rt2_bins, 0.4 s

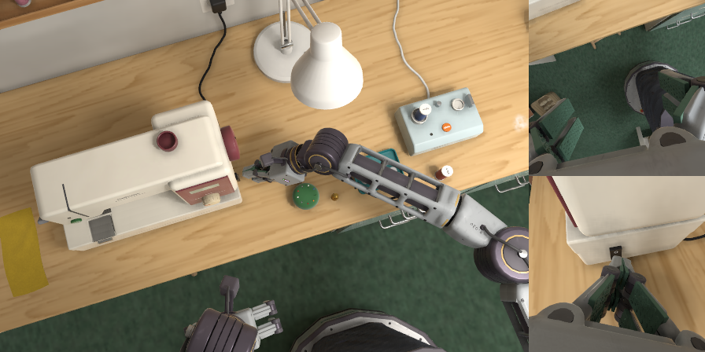R 732 154 57, 15 65 -75, 89 -41 -19, 0. L 430 270 323, 0 0 -100, 0 -100 0, 112. Camera 496 183 1201, 19 -4 -98, -29 -96 -2

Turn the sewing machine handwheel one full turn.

0 128 120 135 141 164 113 255 128 128 128 128 128 128 0
